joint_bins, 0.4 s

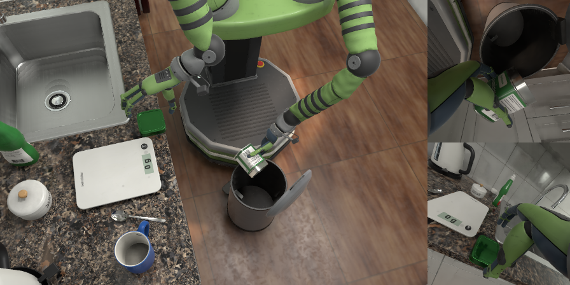R joints 6 22 1 133 91 -75 -26, 456 -455 976, 0 -31 -95, 0 -95 31, 105, tips 15 -20 143, 23 101 144, 6 101 144. L joints 13 114 2 80 -58 -33 156, 432 -112 460, 38 -92 -8, 19 -1 98, 80, tips 15 7 145, 23 -88 144, 6 -88 144. Torso joints 505. Camera 1052 -443 1837, -46 13 -88, 26 97 1

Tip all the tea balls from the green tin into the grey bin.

128 128 128 128 128 128 128 228 128 128 128 128 128 128 128 128 128 158 128 161 132 138 162 132 140 128 128 128 128 128 128 128 128 128 128
